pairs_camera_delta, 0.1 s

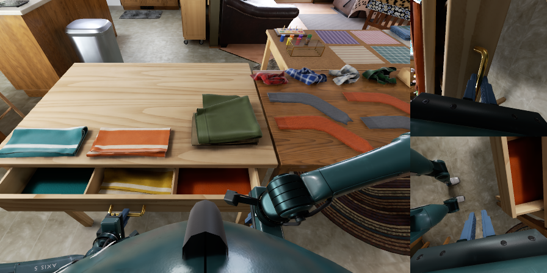R 117 229 505, -14 61 78, 1 -79 61, 14. L -283 280 704, 0 -23 97, 0 97 23, 12. Base. Head 0 48. Camera 1421, 0 -67 -74

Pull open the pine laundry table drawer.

R: position x=+0 y=+0 z=+0 | L: position x=+0 y=+15 z=-15 rotation rx=+0.0 ry=-0.2 rz=+0.3 grip=-11 | base forward=+0 left=+0 turn_left=+0.0 | head pan=+0.1 tilt=+0.0
